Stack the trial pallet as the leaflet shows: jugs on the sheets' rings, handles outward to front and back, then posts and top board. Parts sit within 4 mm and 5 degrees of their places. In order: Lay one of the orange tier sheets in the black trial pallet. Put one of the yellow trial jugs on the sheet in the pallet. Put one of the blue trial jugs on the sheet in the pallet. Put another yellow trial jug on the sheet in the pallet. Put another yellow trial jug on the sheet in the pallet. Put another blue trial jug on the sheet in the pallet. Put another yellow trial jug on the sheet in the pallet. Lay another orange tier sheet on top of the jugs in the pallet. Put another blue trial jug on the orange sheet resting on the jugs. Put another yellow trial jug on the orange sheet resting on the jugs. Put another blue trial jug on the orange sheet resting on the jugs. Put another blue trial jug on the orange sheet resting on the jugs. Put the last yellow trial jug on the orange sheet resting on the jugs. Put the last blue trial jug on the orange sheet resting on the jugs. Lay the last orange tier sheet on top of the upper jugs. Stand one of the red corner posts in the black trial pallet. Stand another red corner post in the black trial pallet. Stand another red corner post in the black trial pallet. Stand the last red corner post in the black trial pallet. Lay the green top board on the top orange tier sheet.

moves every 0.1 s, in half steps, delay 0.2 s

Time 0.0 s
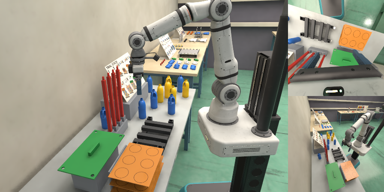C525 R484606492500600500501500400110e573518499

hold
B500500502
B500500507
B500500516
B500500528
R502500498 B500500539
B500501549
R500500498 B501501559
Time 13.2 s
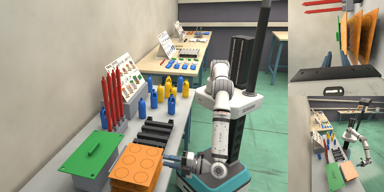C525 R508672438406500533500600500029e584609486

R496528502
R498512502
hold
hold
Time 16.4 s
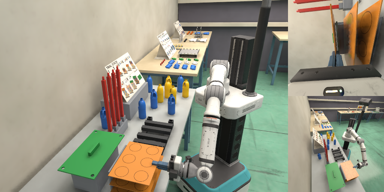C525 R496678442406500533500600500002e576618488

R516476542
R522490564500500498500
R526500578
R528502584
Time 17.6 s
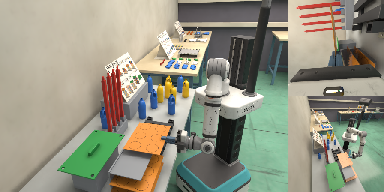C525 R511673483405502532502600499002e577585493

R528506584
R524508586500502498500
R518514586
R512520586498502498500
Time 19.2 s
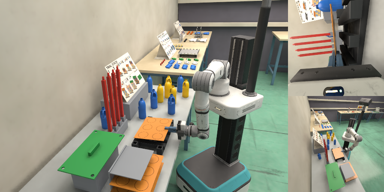C525 R519697536406508533507600497002e563603496

hold
hold
hold
R500502500
R500504500
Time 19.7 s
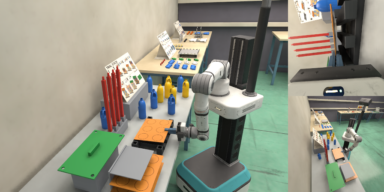C525 R519699536406508533507600497002e563605496

R500508500
R502512500
R502510502
R502506502500500500538
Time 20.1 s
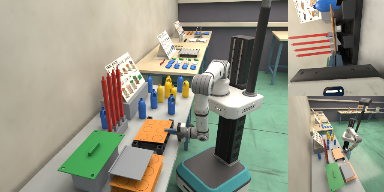C525 R519700536406508533507600497002e563605496

R500502500
hold
hold
hold
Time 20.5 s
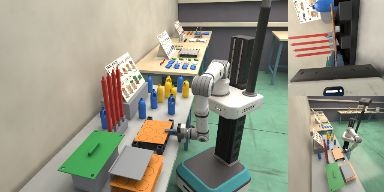C525 R520701536406508533507600497014e563607495

hold
hold
hold
hold
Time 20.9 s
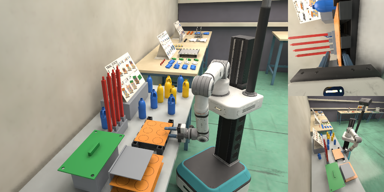C525 R520701536406508533507600497040e563607495

hold
R508500498
R520498494
R536496488
R548494484
R554486484500500496500
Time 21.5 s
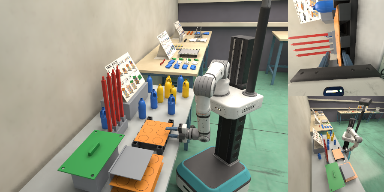C525 R522701535406508533507600497040e565607494

R550472484498500492500
R522446494494500484500
R494424504490500474500
R476412514488502470500
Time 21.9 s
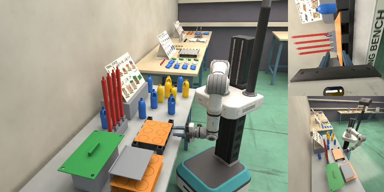C525 R532697532406512532511599496040e578603489

R474416520486506470540
R472430532482512476500
R468446544478520482500
R468458552478526488500
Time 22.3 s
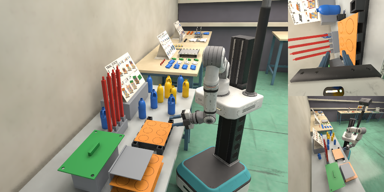C525 R528680535412534532531594486040e574572501

R470464552476528488500
R472466550476528490500
R472466550476528490500
R472466548476528488500
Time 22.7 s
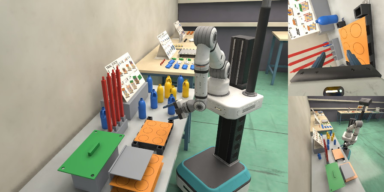C525 R521670547424550541535585462079e567548524

R474462548476528488500
R472462548476528488500
R470462548476528488500
R468462546476526488500
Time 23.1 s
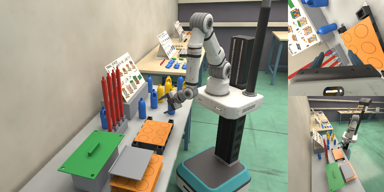C525 R516664556436562545533576444080e567538539

R470462546476526490500
R474464544478526490500
R478468540480524490500
R482474532482520492500
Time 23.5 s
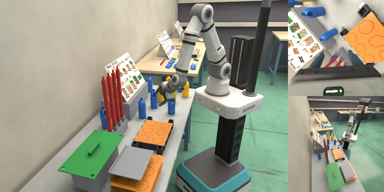C525 R509656565450574544526562426080e571529557

R484478524486514494500
R490484516492510496500
R494490510496506498500
R498494504498504498500
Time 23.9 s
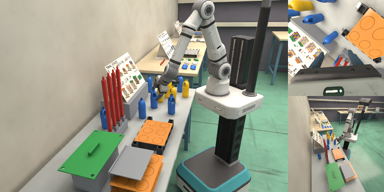C525 R505651572460582541519551416080e575525566

hold
hold
hold
R502496512498502500500
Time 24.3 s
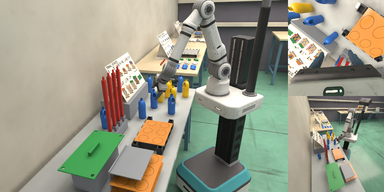C525 R505650572462583540518550415080e576524568

R506492526494506498500
R512486548490512496500
R518482566486516494500
R522476582482520492500
R524472592480522490500
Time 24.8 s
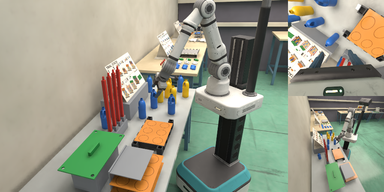C525 R506649577464585539515546412080e578523571

R522472596480522490500
R522472596480522490500
R522474594482524490500
R524474592482524490500
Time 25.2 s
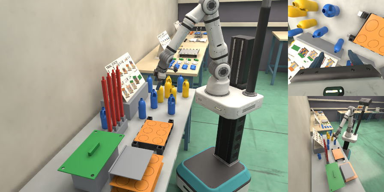C525 R511643598477593530502531405080e588519583

R528478590482524490500
R534478590482522490500
R542482590484524492500
R548486590486524494500
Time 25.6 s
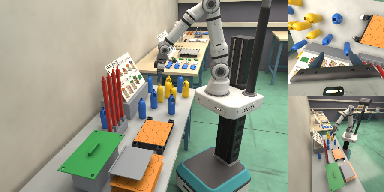C525 R516638615486597521489519402080e591519587

R550492588488526494500
R550494588488526494500
R552494586490524494500
R554494584490524494500
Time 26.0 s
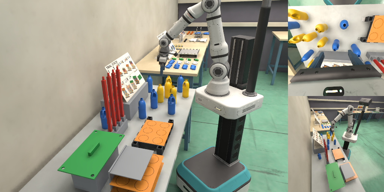C525 R525635634493599511473509404080e593519593

R550494576490522494500
R542496564492520494500
R530498546494514496500
R518500528496508498500
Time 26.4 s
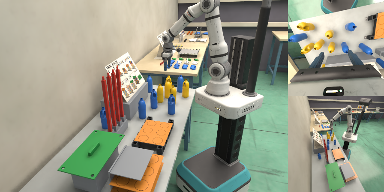C525 R536634651498600503457502410080e593520600

R508498514
hold
R500500500
hold
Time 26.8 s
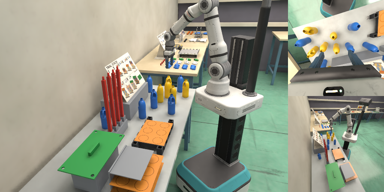C525 R540634658499600500451499413080e593520603

hold
hold
R502502502500506500500
R506504504500512500500
R510508506500518500500
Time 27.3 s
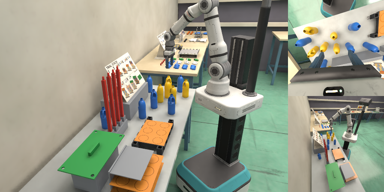C525 R540634658500600500451500413080e592520603

R514510508500524500500
R518512514500532500500
R522514516500536500500
R522516518500538500500
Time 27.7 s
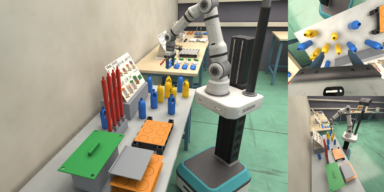C525 R542635659500600500441500419080e592521604

R522516518500538500500
R522516518502538500500
R522516518502538498500
R522516516500536498500
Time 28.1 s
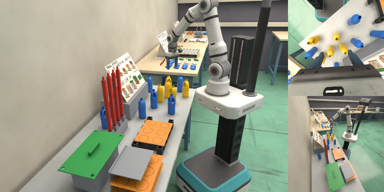C525 R547639663499600500421499438080e593521607

R522516516500536500500
R524516516500538500500
R524516516500538500500
R522516518500538500500
